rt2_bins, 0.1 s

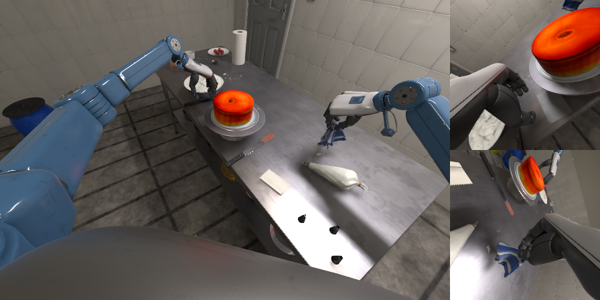R 806 -299 155, 37 -16 -92, 38 92 -1, 0, tips 21 58 177, 29 77 179, 5 74 179, -18 70 172, -39 73 155. L 949 331 131, 0 0 -100, -61 79 0, 60, tips 21 -26 176, 30 -107 178, 6 -107 178, -18 -108 173, -40 -111 155. Camera 137 18 653, 65 16 -75, 23 -97 0

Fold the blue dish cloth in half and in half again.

0 128 128 134 126 123 126 255 128 128 128 128 128 128 128 128 128 128 128 128 128 128 128 128 128 128 128 128 128 142 128 128 128 128 128 128 128 128 128 128 128 128 128 128 128
